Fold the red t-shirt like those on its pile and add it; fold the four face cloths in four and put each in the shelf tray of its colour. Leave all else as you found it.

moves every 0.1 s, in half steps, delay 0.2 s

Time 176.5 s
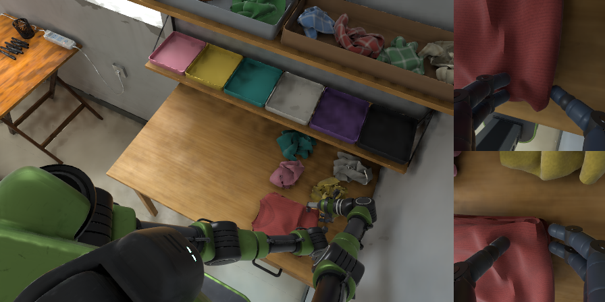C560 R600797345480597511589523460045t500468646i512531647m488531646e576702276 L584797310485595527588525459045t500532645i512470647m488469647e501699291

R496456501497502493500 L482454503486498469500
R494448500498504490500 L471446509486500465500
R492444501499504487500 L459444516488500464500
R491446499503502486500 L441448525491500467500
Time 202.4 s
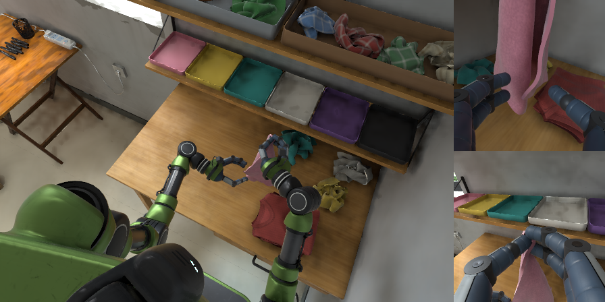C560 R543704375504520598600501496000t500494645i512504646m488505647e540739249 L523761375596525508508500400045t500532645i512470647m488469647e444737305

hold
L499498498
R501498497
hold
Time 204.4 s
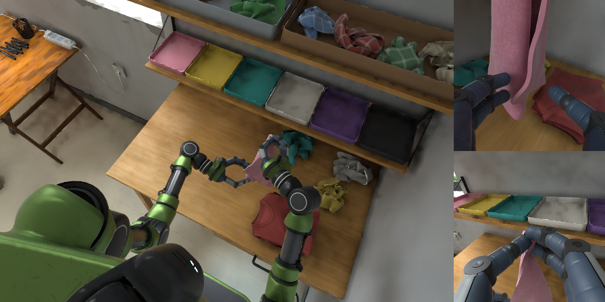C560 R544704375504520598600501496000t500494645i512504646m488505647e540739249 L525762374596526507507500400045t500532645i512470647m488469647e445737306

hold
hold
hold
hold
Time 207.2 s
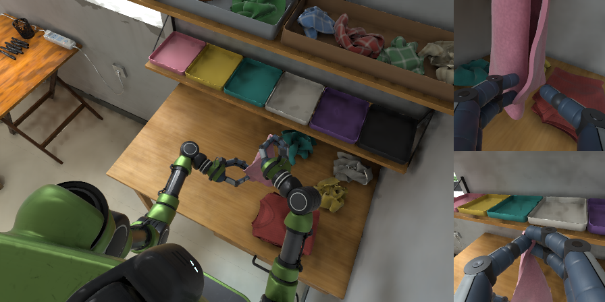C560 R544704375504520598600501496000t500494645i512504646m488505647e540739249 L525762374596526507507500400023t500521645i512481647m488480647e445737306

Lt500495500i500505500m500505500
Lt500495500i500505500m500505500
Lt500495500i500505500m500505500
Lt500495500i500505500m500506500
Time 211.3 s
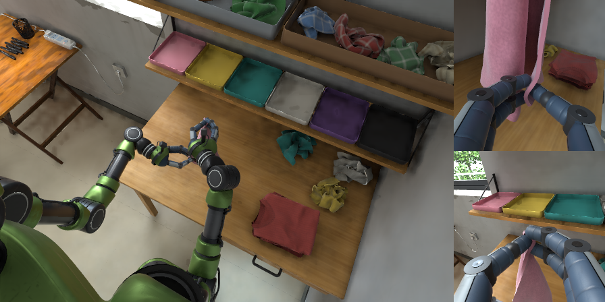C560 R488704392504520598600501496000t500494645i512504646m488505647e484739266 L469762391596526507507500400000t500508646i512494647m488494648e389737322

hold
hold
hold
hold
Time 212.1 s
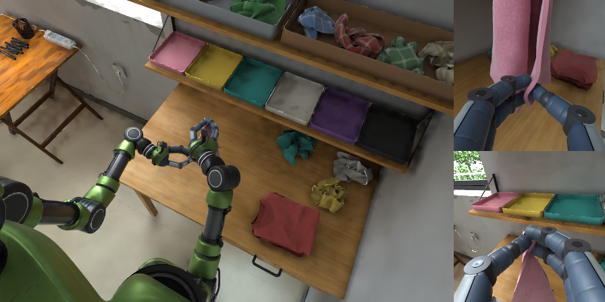C560 R488704392504520598600501496000t500494645i512504646m488505647e484739266 L469762391596526507507500400000t500508646i512494647m488494648e389737322

hold
hold
hold
hold
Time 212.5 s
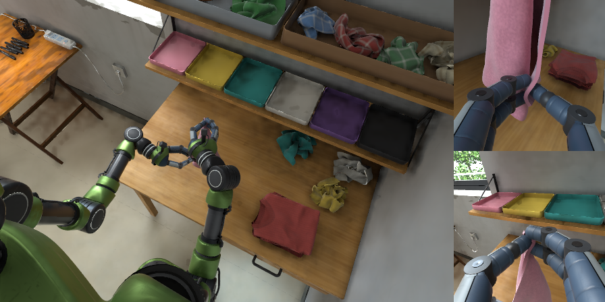C560 R488704392504520598600501496000t500494645i512504646m488505647e484739266 L469761391596526507507500400000t500508646i512494647m488494648e389737322

hold
hold
hold
hold
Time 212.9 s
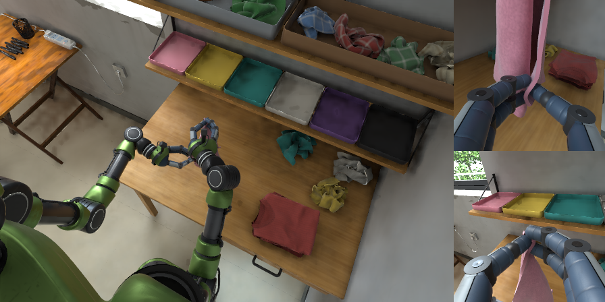C560 R488704392504520598600501496000t500494645i512504646m488505647e484739266 L469761391596526507507500400000t500508646i512494647m488494648e389737322

hold
hold
hold
hold
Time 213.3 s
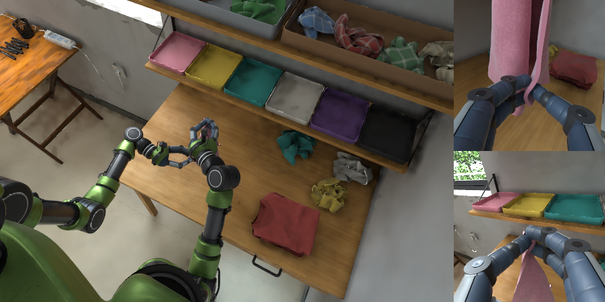C560 R488704392504520598600501496000t500494645i512504646m488505647e484739266 L469761391596526507507500400000t500508646i512494647m488494648e389737322

hold
hold
hold
hold
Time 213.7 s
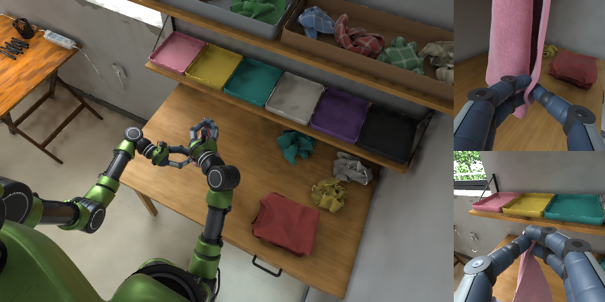C560 R488704392504520598600501496000t500494645i512504646m488505647e484739266 L469762391596526507507500400000t500508646i512494647m488494648e389737322

hold
hold
hold
hold
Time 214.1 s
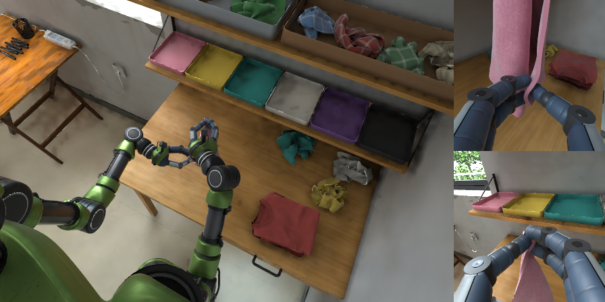C560 R488704392504520598600501496000t500494645i512504646m488505647e484739266 L469761391596526507507500400000t500508646i512494647m488494648e389737322

hold
hold
hold
hold
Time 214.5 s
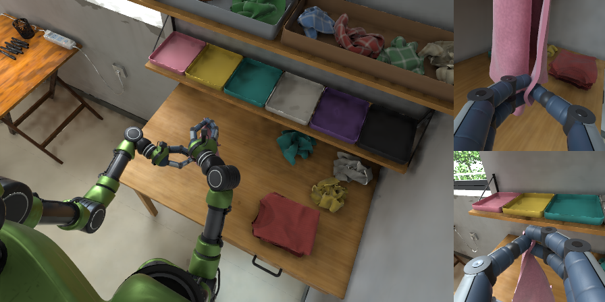C560 R488704392504520598600501496000t500494645i512504646m488505647e484739266 L469762391596526507507500400000t500508646i512494647m488494648e389737322

hold
hold
hold
R501500497500502504500 L496496495504498505500
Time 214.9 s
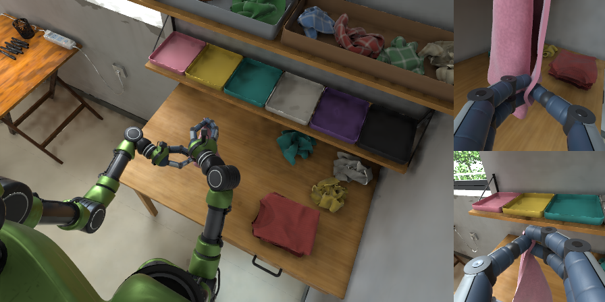C560 R488704392504520598600501496000t500494645i512504646m488505647e484739266 L469761391596526507507500400000t500508646i512494647m488494648e389737322

R506504498498502511500 L490494495508494510500
R509508496497504520500 L482490492513490516500
R513512495496506527500 L477488490516486520500
R514514497495508532500 L474486489519486523500
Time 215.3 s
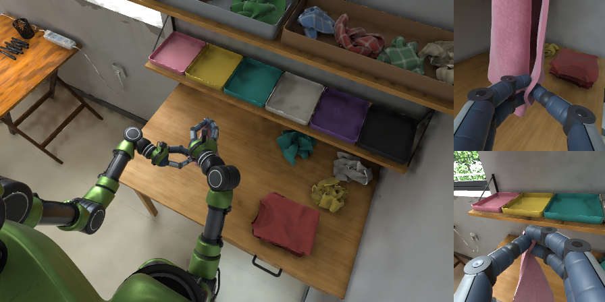C560 R488704392504521598600503495000t500494645i512504646m488505647e484739265 L468761390596528508508502400000t500508646i512494647m488494648e388738321

R514514497496508534500 L474484489520484524500
R514514497496508534500 L474484489521484526500
R514516497496508534500 L473484487521484526500
R514518497495508532500 L474482489520484524500
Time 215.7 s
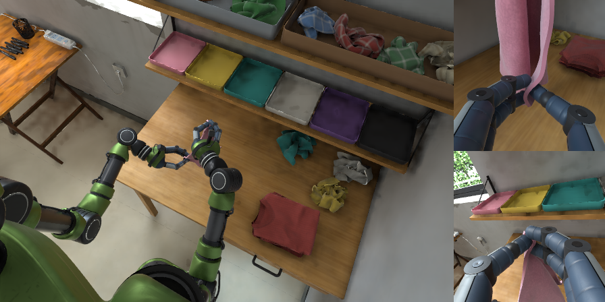C560 R490706392504524597598520491000t500494645i512504646m488505647e484739264 L464760389590538519515513402000t500508646i512494647m488494648e386739313

R514520497495510532500 L474480489520484524500
R514520497495510532500 L474480489520484524500
R514522497494508534500 L476480488520484524500
R516522496494508534500 L476480488521484526500
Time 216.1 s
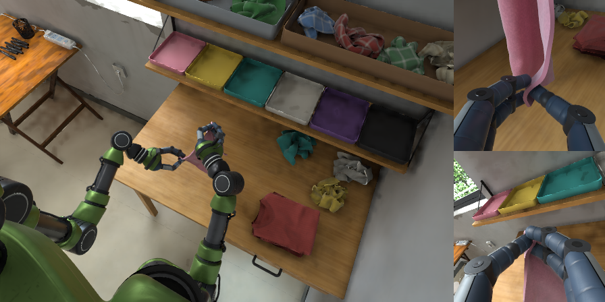C560 R493710392503528596591538486000t500494645i512504646m488505647e484739262 L459757388581548533522528406000t500508646i512494647m488494648e384740305

R516524496496508534500 L476480488521484526500
R516526496495508532500 L474476489521484526500
R514528497495508532500 L474476489520484524500
R514526497495508532500 L474474489520484524500
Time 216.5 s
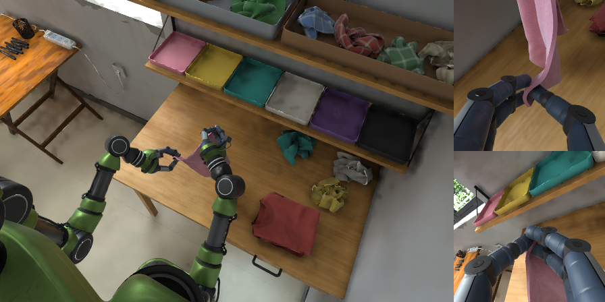C560 R495714391502532595581555480000t500495645i512504646m488505647e483740259 L455754386570555546525542413000t500508646i512494647m488494648e382740299

R514528497495508532500 L477476490520484524500
R512528498495508532500 L479474489521484526500
R512528498493508533500 L480476488521484526500
R507528497494510534500 L481476490521484526500
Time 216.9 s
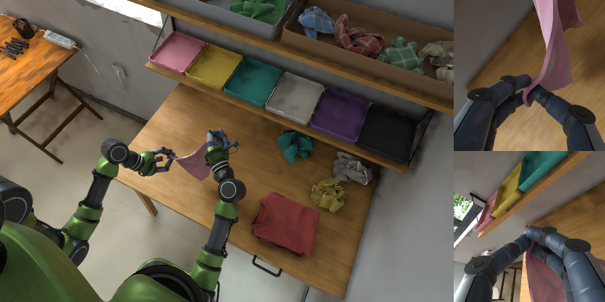C560 R498719391500535594568568474000t500495645i512504646m488505647e483740257 L450750385556558559525556421000t500507646i512494647m488494648e379740294

R507528495494510534500 L484476491520484524500
R504526494496508534500 L484476491520484524500
R502526495495508532500 L486476491520484524500
R503526497495508532500 L486476491521484526500
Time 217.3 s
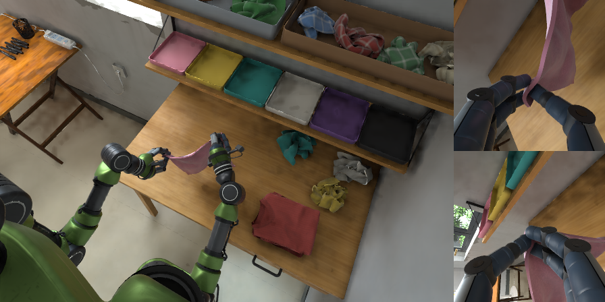C560 R500724391498538592552579469000t500495645i512504646m488505647e482740255 L447746384541558570523568431000t500507646i512494647m488494648e377740292

R501528497495508532500 L487478490521484526500
R500528496496508534500 L487478490521484526500
R500528496495508532500 L490478491520484524500
R500528494495508532500 L491478493520484524500
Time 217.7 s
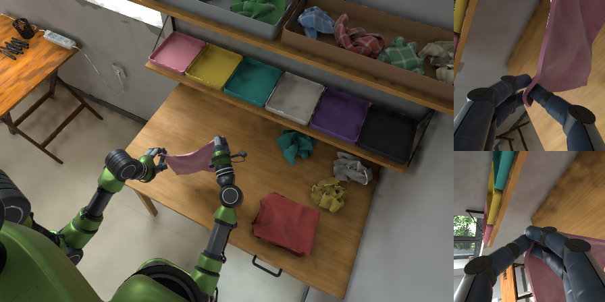C560 R500729391494540591535587464000t500495645i512504646m488505647e482740254 L444743383526554580518579441000t500507646i512494647m488494648e376740293

R500526494495508532500 L493478492520484524500
R498524494496508527500 L493482494517486521500
R499518496496506523500 L495484493513488516500
L497490497508492510500
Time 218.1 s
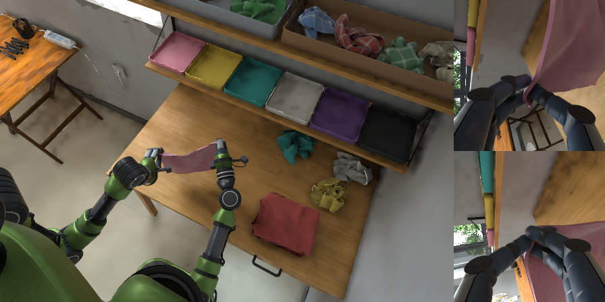C560 R500734390490541591516590460000t500495645i512504646m488505647e481740252 L442739382510546588510587453000t500507646i512494648m488495648e376740295

L499494496
hold
hold
hold
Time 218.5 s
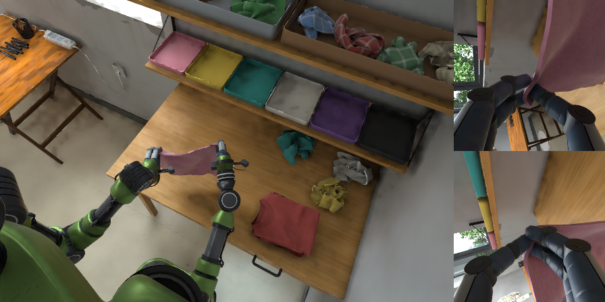C560 R500736390488542590506591459000t500495645i512504646m488505647e481740251 L441737382502542591506591458000t500507646i512494648m488495648e378740296

hold
R497498497
hold
hold
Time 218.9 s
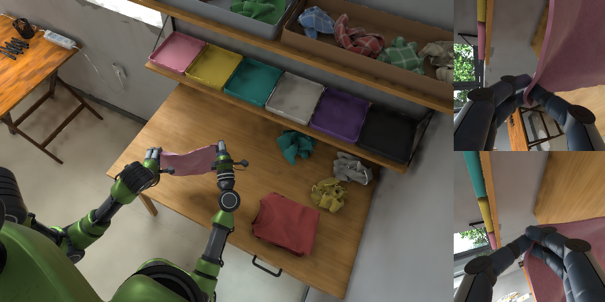C560 R500736390489542590506591458000t500495645i512504646m488505647e481740251 L441737382502542591506591458000t500507646i512494648m488495648e378740296

hold
hold
hold
hold
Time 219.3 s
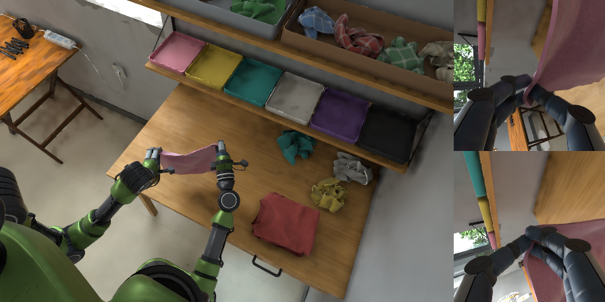C560 R500736390489542590506591458000t500495645i512504646m488505647e480740251 L441737382502542591506591458000t500507646i512494648m488495648e378740296

hold
hold
hold
hold
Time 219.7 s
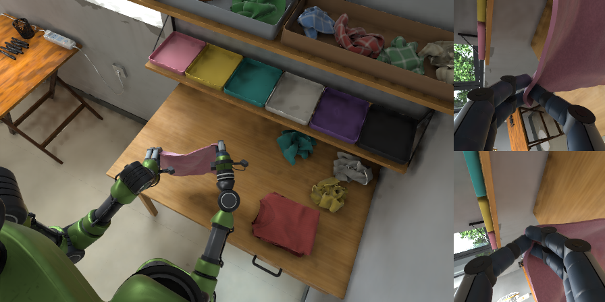C560 R500736390489542590506591458000t500495645i512504646m488505647e480740251 L441737382502542591506591458000t500507646i512494648m488495648e378740296

hold
hold
hold
hold
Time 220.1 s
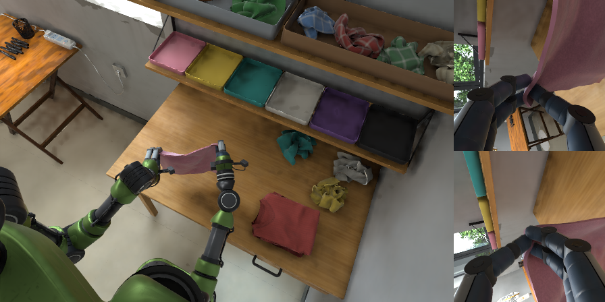C560 R500736390489542590506591458000t500495645i512504646m488505647e480740251 L441737382502542591506591458000t500507646i512494648m488495648e378740296

hold
hold
hold
hold
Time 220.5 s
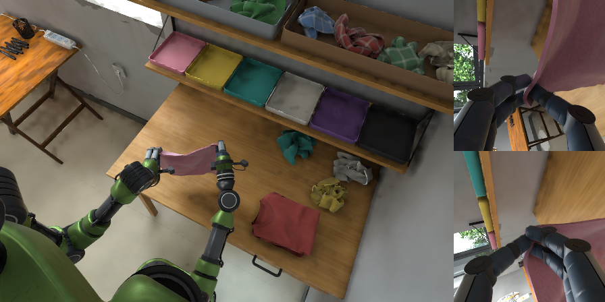C560 R500736390489542590506591458000t500495645i512504646m488505647e480740251 L441737382502542591506591458000t500507646i512494648m488495648e378740296

hold
hold
hold
hold
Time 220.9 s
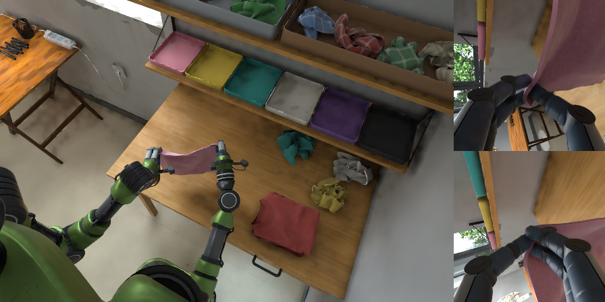C560 R500736390489542590506591458000t500495645i512504646m488505647e480740251 L441737382502542591506591458000t500507646i512494648m488495648e378740296

hold
hold
hold
hold
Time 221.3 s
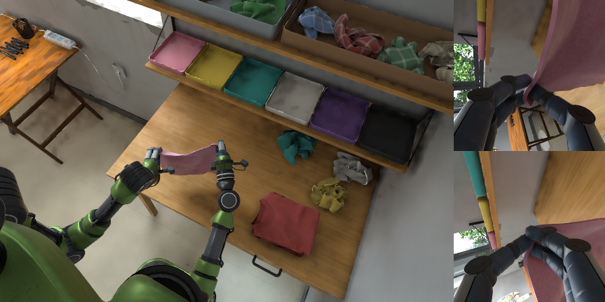C560 R500736390489542590506591458000t500495645i512504646m488505647e480740251 L441737382502542591506591458000t500507646i512494648m488495648e378740296

R499506503498500501500 L498508501
R500518504 L498518505498500501500
R497532510496500501500 L495532510496500500500
R499544513496500500500 L495540515496502500500
R498548518496500500500 L495546519496502500500
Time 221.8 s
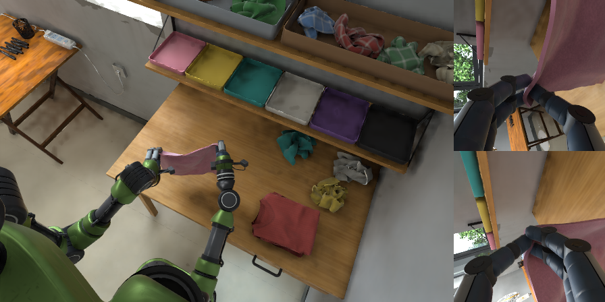C560 R500738390488543590505590458000t500495645i512504646m488505647e481740251 L441739382502542591506591458000t500507646i512494648m488495648e377740296

R497550520494500500500 L495548521496502500500
R496548523494500500500 L494546524494500500500
R497546527493500498500 L493546526493500498500
R496544529493500498500 L493544531493500498500
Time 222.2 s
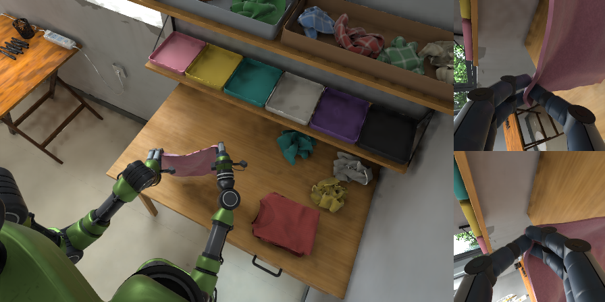C560 R500746394488545588505589455000t500495645i512504646m488505647e481740253 L441747386503545589506589455000t500507646i512494648m488495648e376740295

R496542534493500498500 L493542533493500498500
R493540537491500499500 L494540534493500498500
R493540537491500499500 L493538537493500498500
R494538539491500499500 L494538539493500498500
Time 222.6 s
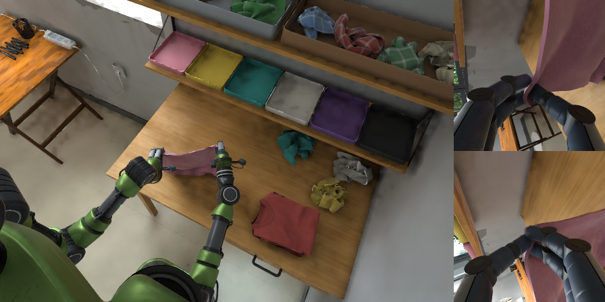C560 R499754399489549586506587451000t500495645i512504646m488505647e483740258 L440754391503549587506587451000t500507646i512494648m488495648e377740295

R494536539491500499500 L494536541493500498500
R492534540493500498500 L494534541491500499500
R492534542493500498500 L494534541491500499500
R494536541493500498500 L494534539
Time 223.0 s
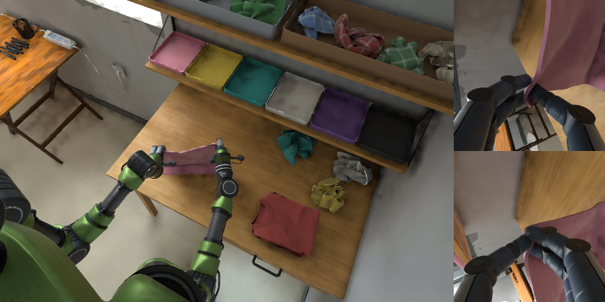C560 R498761406489553584507585447000t500495645i512504646m488505647e484739265 L439761398503552585507585448000t500507646i512494647m488495648e380740297

R494536541493500498500 L494534539494500500500
R494536539494500500500 L494534539494500500500
R494534541494500500500 L495532538493500498500
R494534541494500500500 L494534539493500498500
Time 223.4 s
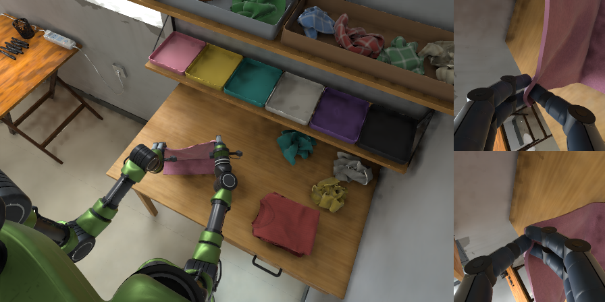C560 R497767413489557582508582444000t500495645i512504646m488505647e485737273 L438768405503556583507583444000t500507646i512494647m488495648e383740301

R494534541493500498500 L494532541493500498500
R494534541493502498500 L493534543494500500500
R494534541493502498500 L495532543494500500500
R494532541493500498500 L494532541493500498500
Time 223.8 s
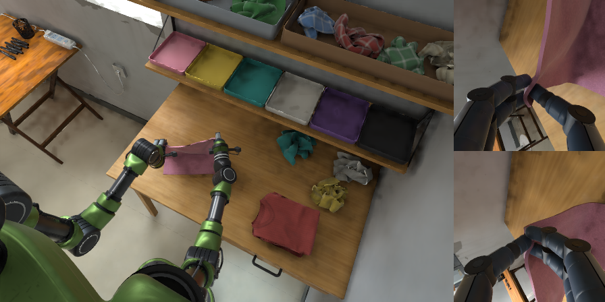C560 R496774421489560579508580441000t500495645i512504646m488505647e487734282 L437774413504559580508580440000t500507646i512494647m488495648e386740306

R494530541493500498500 L494530541
R494524534494500500500 L494526534496500500500
R496518527 L495520526
R497510514 L497512514497500499500
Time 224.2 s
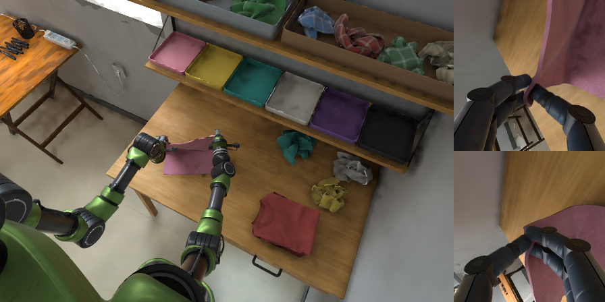C560 R495780428490563577508578437000t500495645i512504646m488505647e488729292 L436779420504562578508578438000t500507646i512494647m488495648e389739312

hold
R499500498
hold
hold
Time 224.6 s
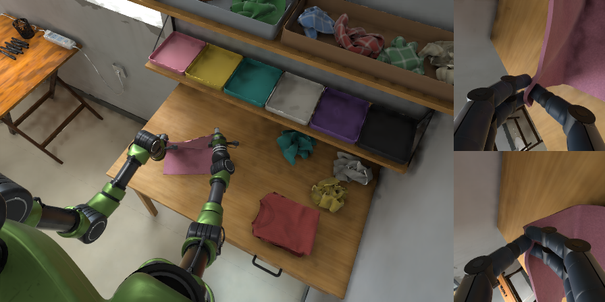C560 R495782431490564576508577436000t500495645i512504646m488505647e488725299 L436782423504563577509577437000t500507646i512494647m488495648e391739315

L499498498
R500498496 L499500496
R501502487499500498500 L499506492500502500500
R501506476 L499512485498504501500
R502514465497502499500 L499520481
R502518461 L500524477498506501500
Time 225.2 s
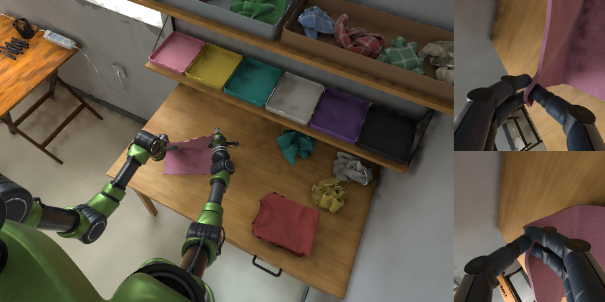C560 R495782431490564576508577436000t500495645i512504646m488505647e488725298 L436782423504563577508577437000t500507646i512494647m488495648e390739315

R503522458498504501500 L499528475498506501500
R503522458 L499528475498506501500
R503524458497504499500 L501530474497504499500
R502526461 L501530476497504499500
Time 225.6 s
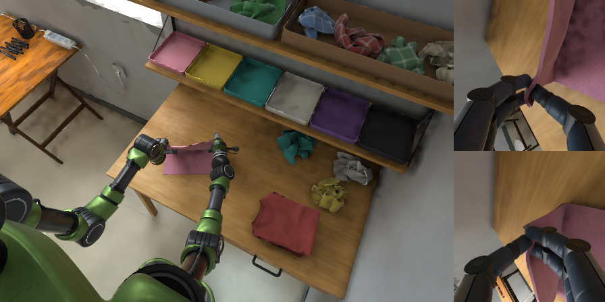C560 R495785425491565575507576435000t500495645i512504646m488505647e488729292 L435786419506564576506576435000t500507646i512494647m488495648e389739312

R503528463497502499500 L501530476
R501532463 L500532477498502501500
R502530465498502501500 L500532477497502499500
R502532467497502499500 L500532477
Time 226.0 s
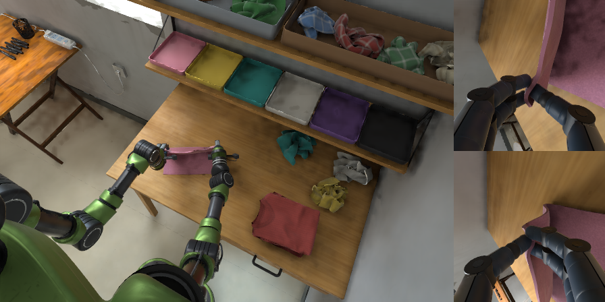C560 R496790418493566575507575434000t500495645i512504646m488505647e487732287 L436792416508565575505575434000t500507646i512494647m488495648e388740310

R503534469 L500530478497502499500
R503536473497502499500 L500532478
R503538473 L498532479
R501536476 L499528481498500501500
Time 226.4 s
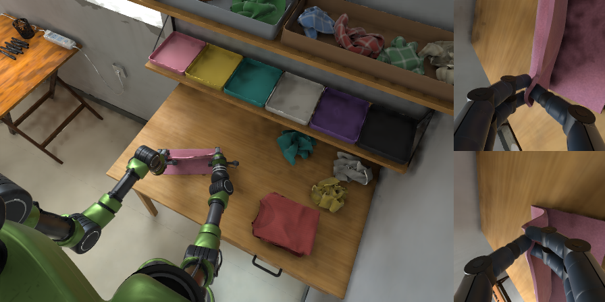C560 R496796413494567574506574433000t500495645i512504646m488505647e486733283 L436797412509566574505574433000t500507646i512494647m488495648e387740307

R501528480498500501500 L499522485
R501520487 L500514489
L500508494
hold
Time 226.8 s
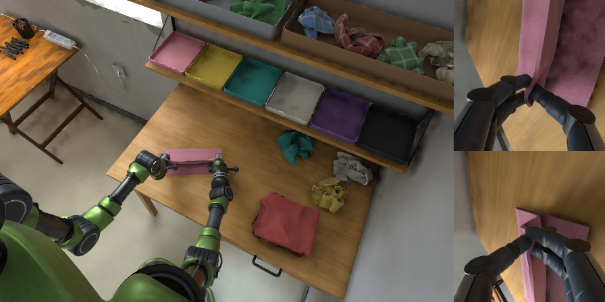C560 R497802409494568573506574432000t500495645i512504646m488505647e486733283 L436802409509567574504574432000t500507646i512494647m488495648e386740306

hold
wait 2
R497502493 L500502494
R498506488 L499506487
R497512480502502499500 L499510481
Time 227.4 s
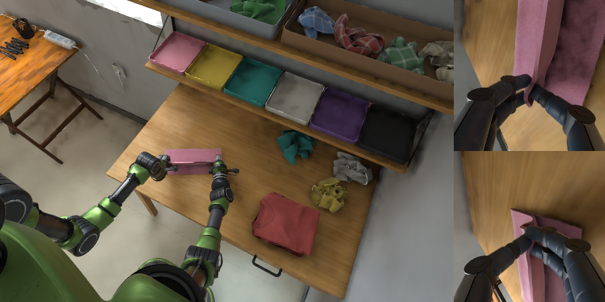C560 R497803408494568573506573432000t500495645i512504646m488505647e487733283 L436804408509567573504573432000t500507646i512494647m488495648e386740306

R499514475 L497514475502502499500
R497518471504502500500 L498516473504502500500
R497516471 L498518473
R496516474504500500500 L500516477504500500500
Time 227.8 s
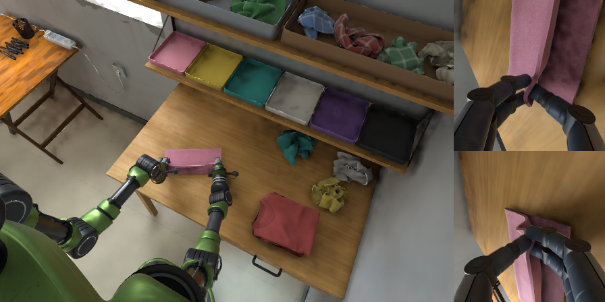C560 R496806405495568573505574432000t500495645i512504646m488505647e486734281 L436806405510567574504574432000t500507646i512494647m488495648e385740304

R498514479 L499514481
L499508487
R500502494
hold
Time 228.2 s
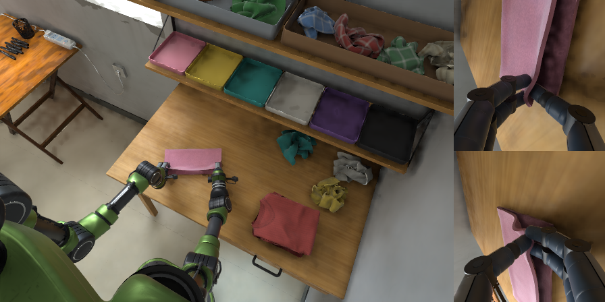C560 R496808401495566575505575434000t500495645i512504646m488505647e486735278 L435809402510565575504575434000t500507646i512494647m488495648e383740301

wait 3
R500500496 L500500496
R500500494
R501502491501500502500 L500500494
R501500491 L500500496
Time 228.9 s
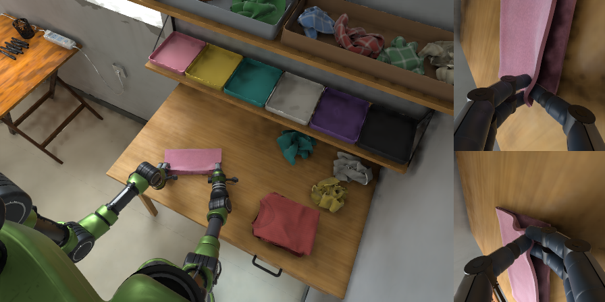C560 R496809401495566575505575434000t500495645i512504646m488505647e486735278 L436809401510565575504575434000t500507646i512494647m488495648e383740301

R503502490 L500500494
L500500496502500499500
R502500495 L500500496
hold
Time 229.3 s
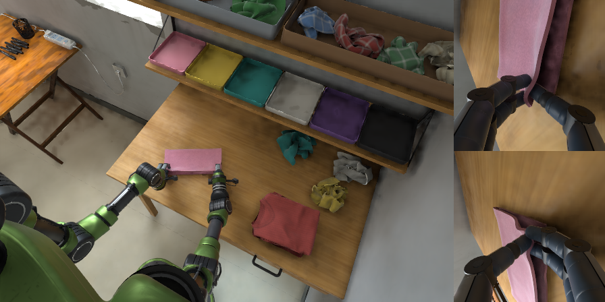C560 R496809400494566575505575434000t500495645i512504646m488505647e486735277 L436809401510565575504575434000t500507646i512494647m488495648e383740300

R500498496
hold
hold
hold
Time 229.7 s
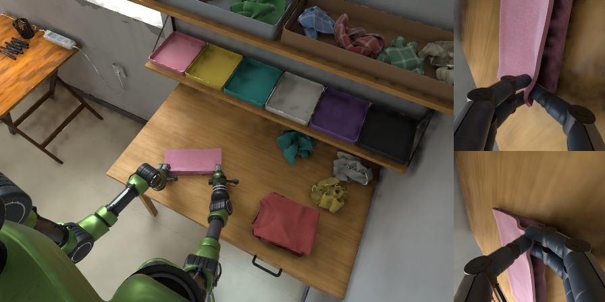C560 R497809399494566575505575434000t500495645i512504646m488505647e486736277 L436809401510565576504576435000t500507646i512494647m488495648e382740300

R502494489502500499500t500517490i500486493 L499494485m500514493
R502490478t500510494i500493496m500493496 L499490475500498500500t500491495i500507496m500507495
R503490464t500494499i500507499m500506499 L498490462t500505498i500494498m500494498
R502490461t500484500i500517500m500516500 L499492460t500515500i500486499m500485499
R506488459500496500500t500482501i500518501m500517500 L499488460496498500500t500517501i500485500m500484500
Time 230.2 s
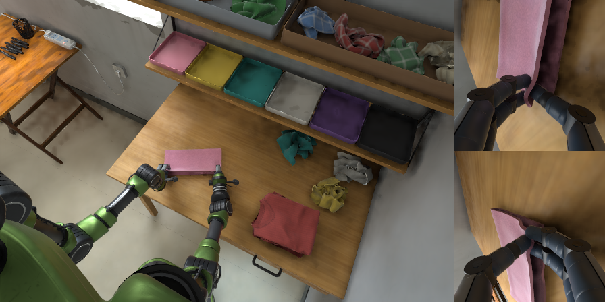C560 R497809398494565575505576435000t500494645i512504646m488505646e485736275 L436809399510565576504576435000t500507646i512493647m488494648e382740299

R510484464497494499500 L500484461491494499500t500512501
R514476469496490500500t500495501i500505501m500506501 L501476470489492498500m500495500
R515472473496490500500i500501500m500501500 L501472474489492498500t500501500i500498500
R514468475496490500500 L500466478489492500500
